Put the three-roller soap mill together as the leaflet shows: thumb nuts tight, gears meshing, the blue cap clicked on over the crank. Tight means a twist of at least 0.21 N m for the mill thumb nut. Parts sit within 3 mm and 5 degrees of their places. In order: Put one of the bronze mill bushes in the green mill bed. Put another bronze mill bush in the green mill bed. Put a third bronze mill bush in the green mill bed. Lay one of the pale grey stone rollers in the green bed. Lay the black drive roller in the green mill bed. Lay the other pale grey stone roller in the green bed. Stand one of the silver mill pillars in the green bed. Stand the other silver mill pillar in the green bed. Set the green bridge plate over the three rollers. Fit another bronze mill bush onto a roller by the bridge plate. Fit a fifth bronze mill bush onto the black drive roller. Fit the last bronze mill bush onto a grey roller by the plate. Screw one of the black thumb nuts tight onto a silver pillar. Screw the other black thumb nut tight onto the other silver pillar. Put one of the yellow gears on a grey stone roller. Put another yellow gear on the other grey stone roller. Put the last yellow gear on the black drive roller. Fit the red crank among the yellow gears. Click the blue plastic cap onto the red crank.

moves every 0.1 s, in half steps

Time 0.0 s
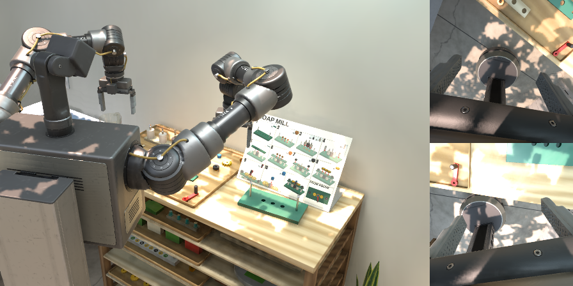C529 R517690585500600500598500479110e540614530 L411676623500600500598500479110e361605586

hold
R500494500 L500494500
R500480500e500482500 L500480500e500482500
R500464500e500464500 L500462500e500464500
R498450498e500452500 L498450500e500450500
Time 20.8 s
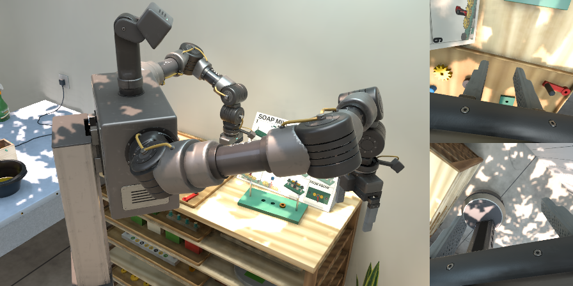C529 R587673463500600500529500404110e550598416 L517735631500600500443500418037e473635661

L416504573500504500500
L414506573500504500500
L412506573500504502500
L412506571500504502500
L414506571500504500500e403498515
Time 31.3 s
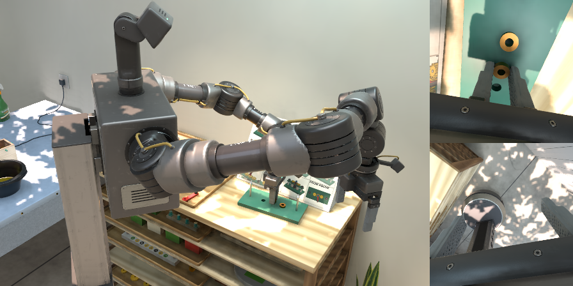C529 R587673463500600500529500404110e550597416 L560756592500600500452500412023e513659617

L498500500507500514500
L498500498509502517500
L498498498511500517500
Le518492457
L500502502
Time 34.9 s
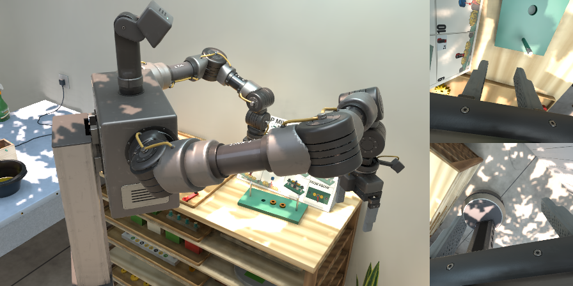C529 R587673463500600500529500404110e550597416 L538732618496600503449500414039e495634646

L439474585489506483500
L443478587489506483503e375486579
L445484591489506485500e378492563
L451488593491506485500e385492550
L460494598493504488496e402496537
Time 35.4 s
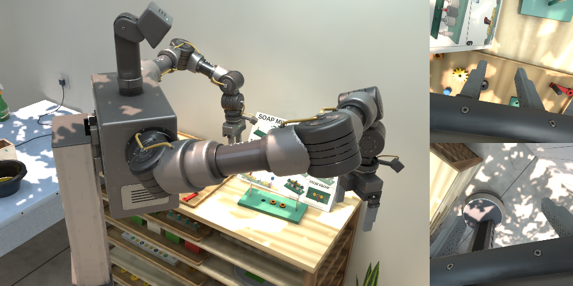C529 R587673463500600500529500404110e550597416 L524727641510599493444500417042e465632664

L468502604494504492500
L486512605
L506524605
L529538594
L550552577
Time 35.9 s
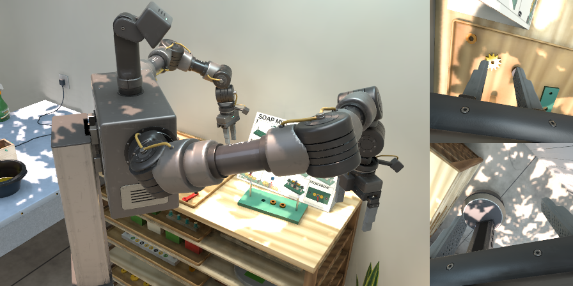C529 R587673463500600500529500404110e550597416 L522731667514598490443499418038e458634667

L561562557
L562570540
L551568523
L535562510
L520548503
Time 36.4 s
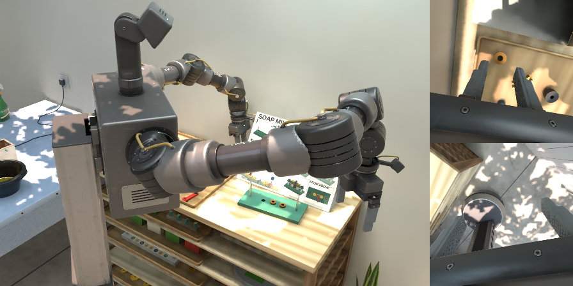C529 R587673463500600500529500404110e550597416 L535747677514599490443499418038e478647657

L508532500
L502518500
hold
hold
hold
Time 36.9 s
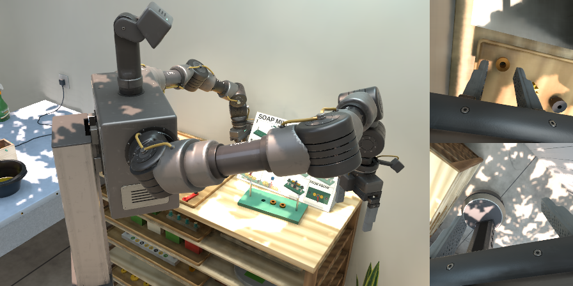C529 R587673463500600500529500404110e550598416 L536752677514599490443500418038e480651655

hold
L500506498
L498514496
L498524494
L498528496
L498528498
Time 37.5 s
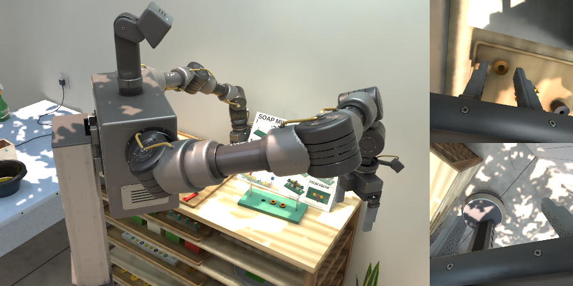C529 R587673463500600500529500404110e550598416 L536756676514599490443500418038e481654654

L500522500
L498516500
L498510500
hold
hold
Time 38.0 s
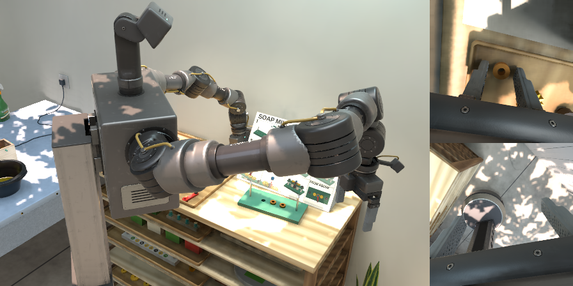C529 R587673463500600500529500404110e550598416 L536760676514599490443500418038e482657653

hold
L500500500500500498475
hold
L498500502500500500500
L500500500
hold
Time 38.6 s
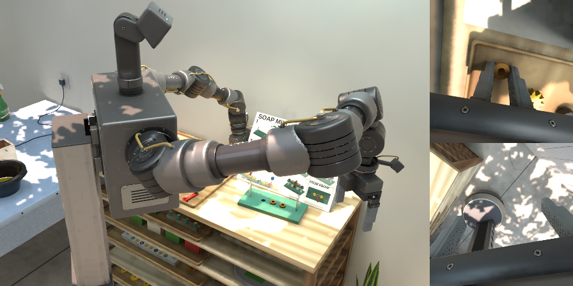C529 R587673463500600500529500404110e550598416 L535760677514598490443500418021e481657653

hold
hold
hold
L500488500
L500472500
L494452496e479454525
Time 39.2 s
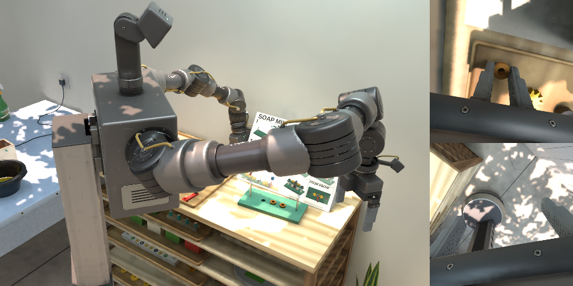C529 R587673463500600500529500404110e550598416 L536758677514599490443500418021e481655654

L484436491
L469418484
L453410475
L442412461
L441422447498498500500
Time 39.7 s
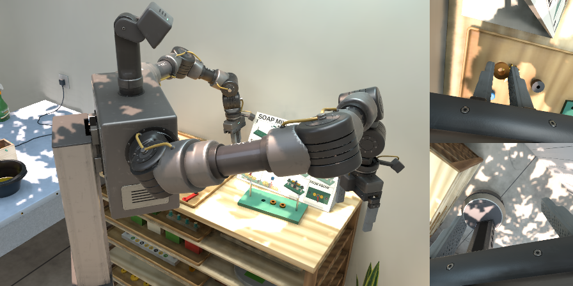C529 R587673463500600500529500404110e550598416 L527738671515598491443501418021e464639664

L448438427498496502500
L463452412498496502500e455472514
L486470401498496502500e490478503
L506482396500494502500
L524492393500492502500
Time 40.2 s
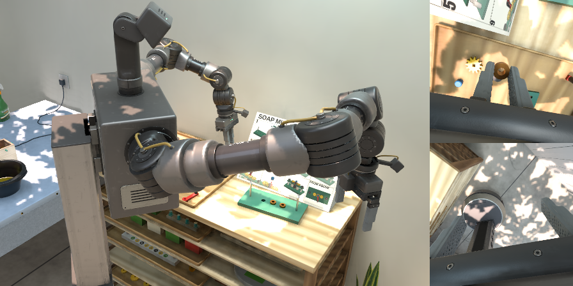C529 R587673463500600500529500404110e550597416 L520727649515599491447500415021e456632667

L536496396500492500500
L548502399498494500500
L554506403498496500500
L560510403e595508457
L559514405500498500500e593508451
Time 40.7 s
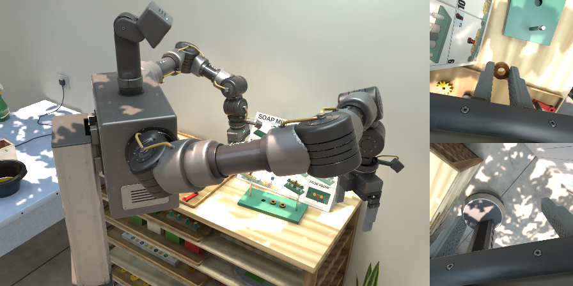C529 R587673463500600500529500404110e550597416 L532728623515599492451500413021e475634660

Re500504500 L563522413e589514447
L563530419e585524441
L561544421e578532438
L554556427
L543568440
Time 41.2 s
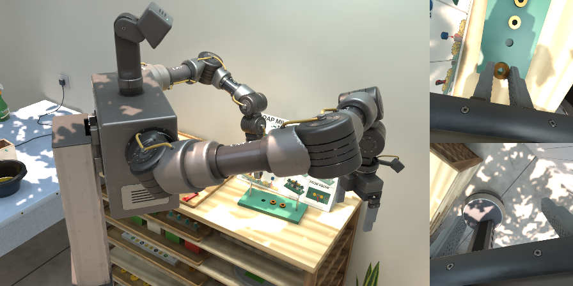C529 R587673463500600500529500404110e550598416 L547737602514599492452500412021e496641644

L528574458
L515568479
L504556492
L500536500
L498520502
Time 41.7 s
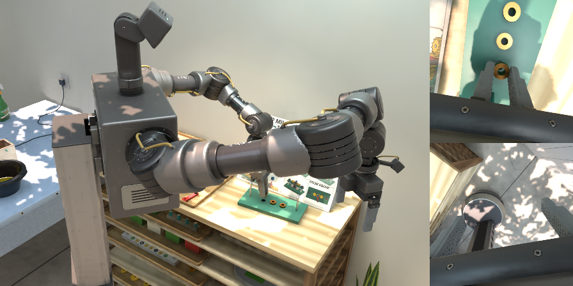C529 R587673463500600500529500404110e550598415 L552753596515599492452500412021e501652637

hold
hold
hold
L500502502
L500506502
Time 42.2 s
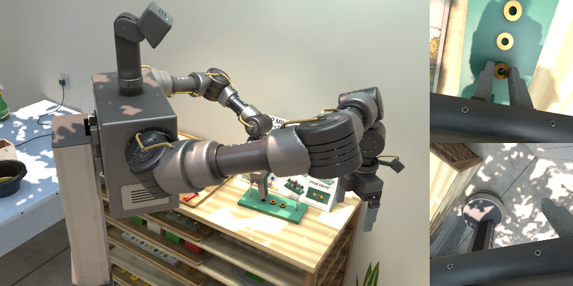C529 R587673463500600500529500404110e550598415 L552754596515599492452500412021e501653637

L498508502
L498508502
L500510502
L500512500
L500510498e502500496
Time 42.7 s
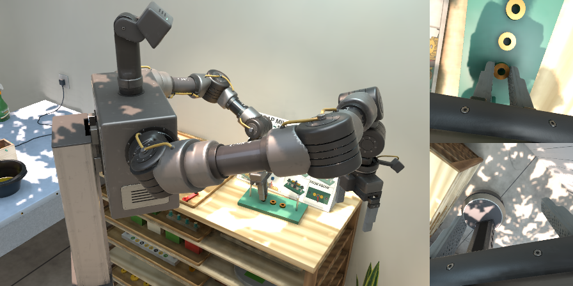C529 R587673463500600500529500404110e550598415 L551756597515599492452500412021e501655636

hold
L500502500
hold
L500502502
L500502502
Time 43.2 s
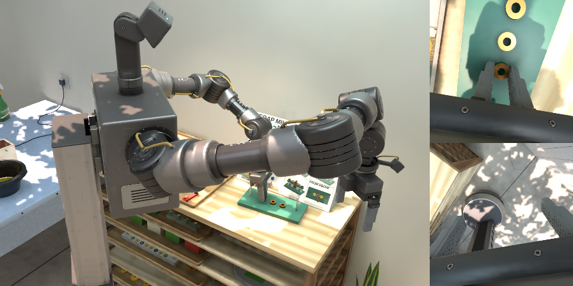C529 R587673463500600500529500404110e550598415 L551757597515599492452500412021e501655636

L500504500
L500504500
L500504500
L500506500
hold
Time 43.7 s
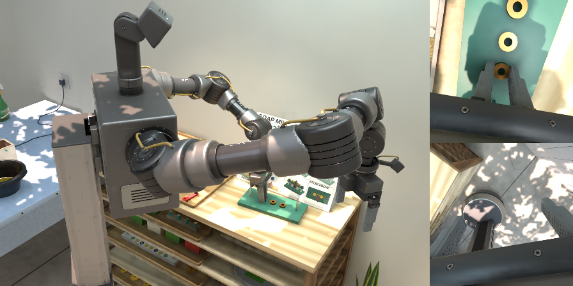C529 R587673463500600500529500404110e550598415 L551758597515599492452500412021e501656635

L500502500
hold
hold
L500502500500500500515
L500502500500500500513
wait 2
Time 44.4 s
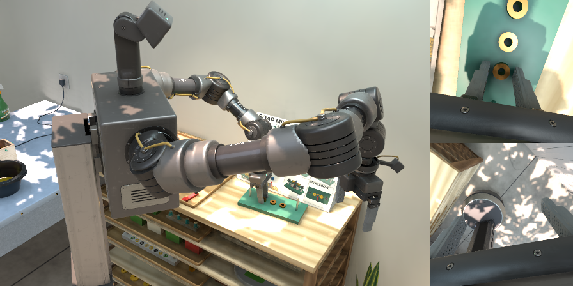C529 R587673463500600500529500404110e550598415 L551759597515599492452500412034e501656635

L498492502
L494478504
L481466513500500500505
L458460528502502502500
L433460544502502504511
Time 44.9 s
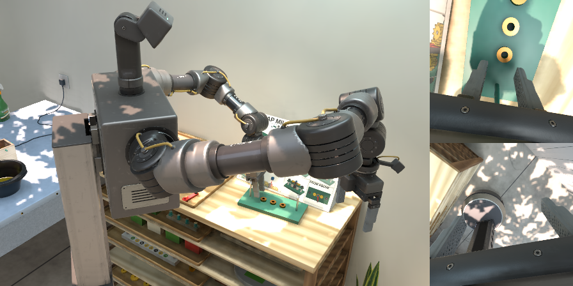C529 R587673463500600500529500404110e550598415 L546752601514599493451500413045e498652640

L417462555502502504500e438466565
L408468561502502504506e428468566
L408470567e420470564
L410472569502502504500e414468561
L410472567
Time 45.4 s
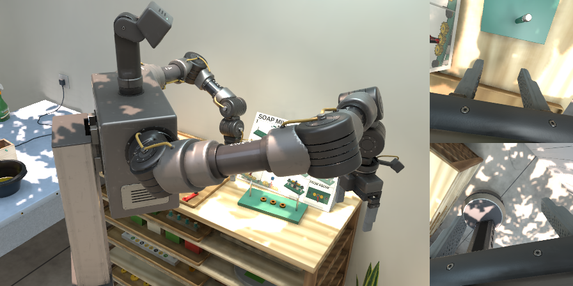C529 R587673463500600500529500404110e550598415 L523743617512599494450501414051e479644657

L410474567500502504500
L408480573502502504500
L410482577502502504506
L413482579
L415482581502502502500
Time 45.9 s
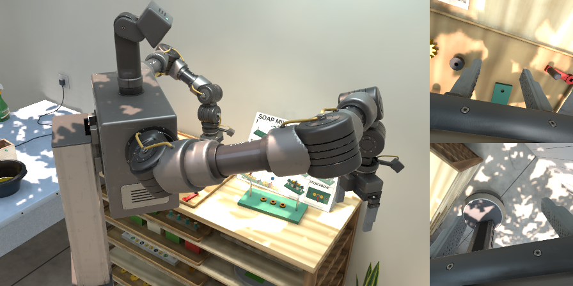C529 R587673463500600500529500404110e550598415 L500738637509599495448500414057e452639668

L415484583502502504497
L417484583502502504500
L421486584
L421486586502502504500
L421488588
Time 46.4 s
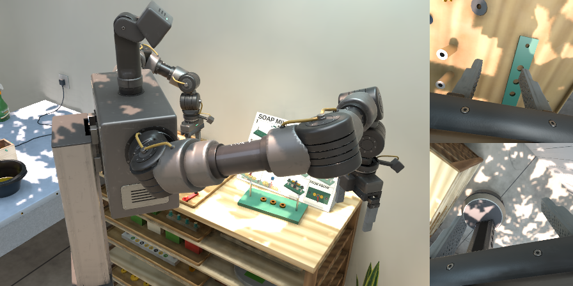C529 R587673463500600500529500404110e550598415 L479734659506600496447500415054e424637670

L423488588502502502500
L429488590504502502500
L431490594504502504500
L432494600
L432498600502500504500
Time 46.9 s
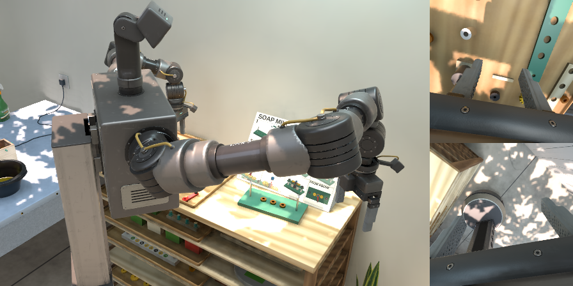C529 R587673463500600500529500404110e550598415 L461732683504600497446500416054e407636667

L432498598502502504500
L434502598504502504500
L438506599504502502500
L445514595504502502500
L449524593504502504500
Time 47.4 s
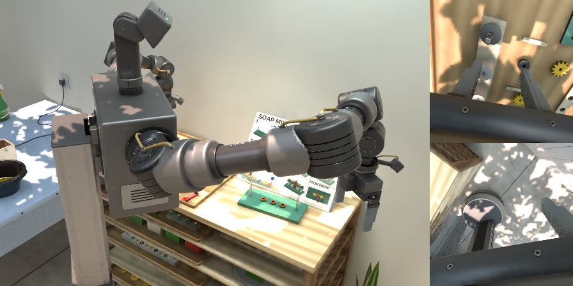C529 R587673463500600500529500404110e550598415 L445734708502600498444500417054e407636667

L460536578504502504500
L473546555
L486544529502502502500
L495532510
L500518500
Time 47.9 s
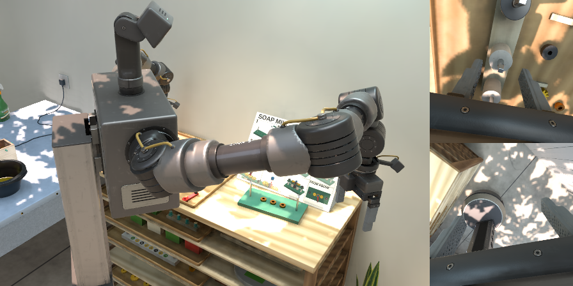C529 R587673463500600500529500404110e550598415 L439743718500600499443499418054e418640669

hold
hold
hold
hold
L502510500
L502518500
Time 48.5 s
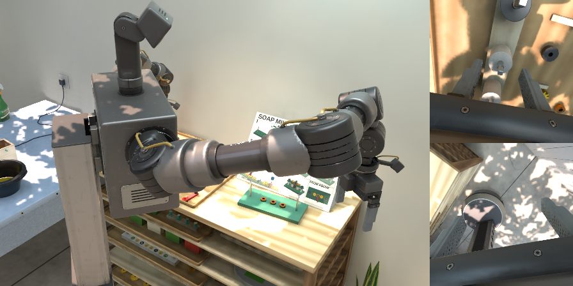C529 R587673463500600500529500404110e550598415 L440744718500600500443500418054e418641669

L504526500
L504532502
L502532500
L498526500
L500518500
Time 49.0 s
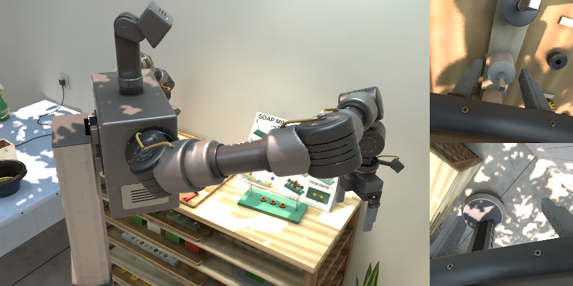C529 R587673463500600500529500404110e550598415 L440752718500600499443500418054e423645669

L500512502
L500506500
hold
hold
L500500500502500500472
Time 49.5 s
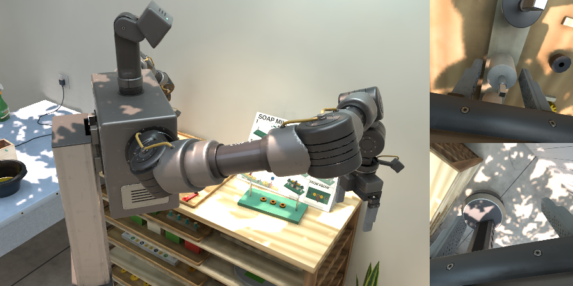C529 R587673463500600500529500404110e550598415 L440753718500600500443500418054e424646669

hold
hold
hold
hold
hold
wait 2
